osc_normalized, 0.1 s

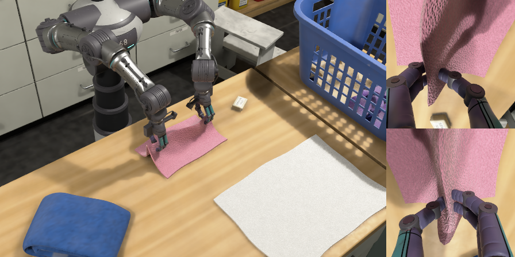R 467 -109 56, 6 1 -100, 99 14 6, 2, tips 0 -8 96, 8 5 96, -8 5 96. L 443 70 55, 6 1 -100, -99 -15 -6, 2, tips 0 -8 93, 8 -21 96, -8 -21 96. Camera 1234 -649 1076, -53 46 -71, 61 79 5

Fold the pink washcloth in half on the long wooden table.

[0.019, 0.030, 0.071, 0.015, -0.098, -0.036, 1.00, 0.000, 0.000, 0.000, 0.000, 0.000, 0.000, 0.000, 0.000, 0.000, 0.044, 0.034, 0.069, 0.011, -0.094, -0.037, 1.00, 0.000, 0.000, 0.000, 0.000, 0.000, 0.000, 0.000, 0.000, 0.000]
